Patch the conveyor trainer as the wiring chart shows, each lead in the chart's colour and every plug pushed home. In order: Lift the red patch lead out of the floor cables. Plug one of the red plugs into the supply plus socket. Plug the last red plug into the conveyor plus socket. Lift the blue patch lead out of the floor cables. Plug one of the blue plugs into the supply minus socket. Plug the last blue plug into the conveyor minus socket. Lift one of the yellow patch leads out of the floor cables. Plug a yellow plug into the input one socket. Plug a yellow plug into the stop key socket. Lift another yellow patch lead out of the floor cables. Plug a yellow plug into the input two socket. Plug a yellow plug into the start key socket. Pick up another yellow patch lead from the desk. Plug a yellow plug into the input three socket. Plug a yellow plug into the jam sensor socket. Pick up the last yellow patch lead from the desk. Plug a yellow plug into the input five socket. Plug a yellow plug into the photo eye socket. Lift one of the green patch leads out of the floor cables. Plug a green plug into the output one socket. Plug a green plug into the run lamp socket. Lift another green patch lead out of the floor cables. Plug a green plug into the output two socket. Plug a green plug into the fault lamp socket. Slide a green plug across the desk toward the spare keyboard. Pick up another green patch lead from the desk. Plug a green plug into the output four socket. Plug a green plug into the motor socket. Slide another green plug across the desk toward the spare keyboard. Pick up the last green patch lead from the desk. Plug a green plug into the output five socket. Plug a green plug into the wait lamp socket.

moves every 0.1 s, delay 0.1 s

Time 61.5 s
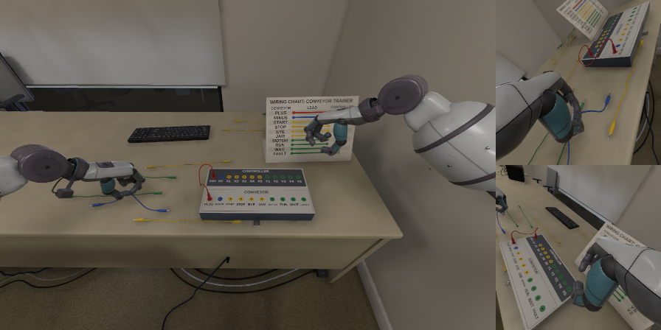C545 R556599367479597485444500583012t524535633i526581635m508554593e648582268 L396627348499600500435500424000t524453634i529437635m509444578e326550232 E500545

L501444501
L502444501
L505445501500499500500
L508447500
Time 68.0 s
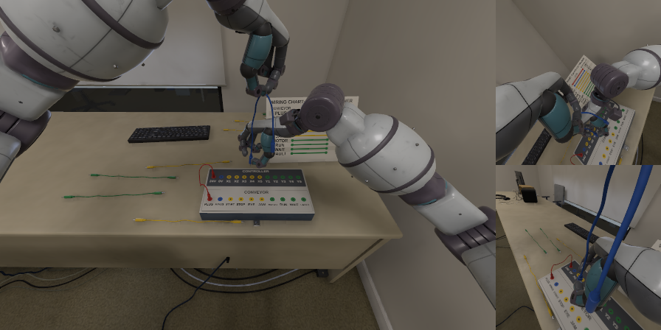C545 R498597351464591477444498583012t524535633i526581635m508554593e623597289 L507542345500600500441500419000t524453634i529437635m509444578e389541320 E500545

hold
R501500499t500503500i500497500
R503500499t500504500i500495500
hold
Rt500502500i500495500
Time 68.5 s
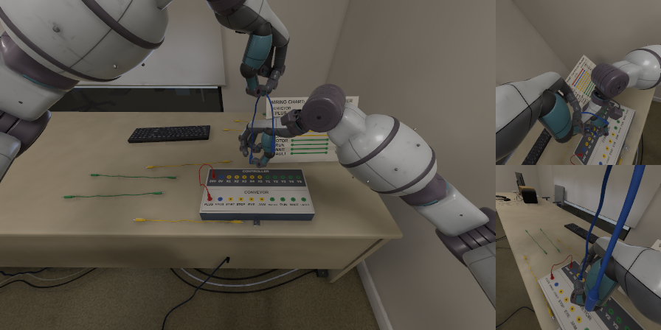C545 R499597351464591477444498583009t524538633i526579635m508554593e623597288 L507543345500600500441500419000t524453634i529437635m509444578e389541320 E500545

Ri500495500
Rt500502500i500495500
Rt500503500i500495500
Rt500504500i500495500
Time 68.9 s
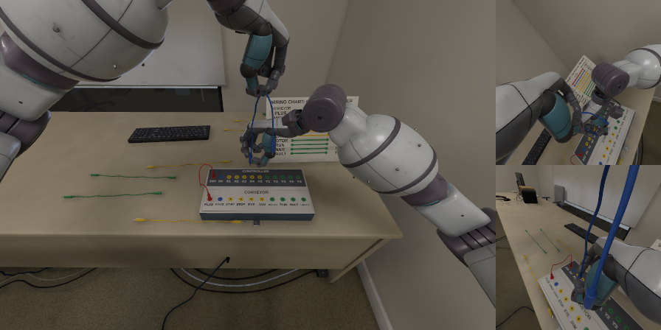C545 R499597351464591477444498583003t524540634i527572635m508554593e624597288 L507543345500600500441500419000t524453634i529437635m509444578e389541320 E500545

Rt500504500i500495500
Rt500502499i500498499
Rt501506496i501494496m500500497
Rt502511494i502490493m500499496
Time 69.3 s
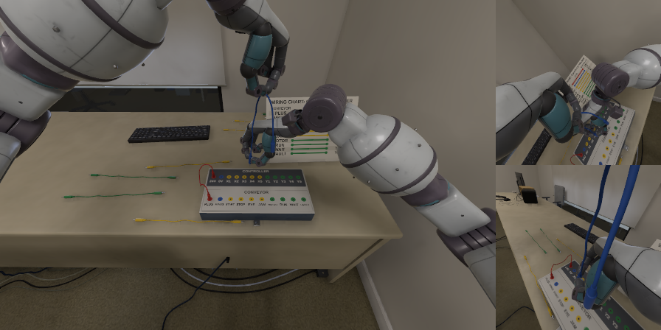C545 R499597351464591477444498583000t524542634i527570636m508554593e624597288 L507543345500600500441500419000t524453634i529437635m509444578e388541320 E500545

Rt502511494i502490494m500500496
Rt502512495i502488494m500500496
Rm500500496
Rm500500496
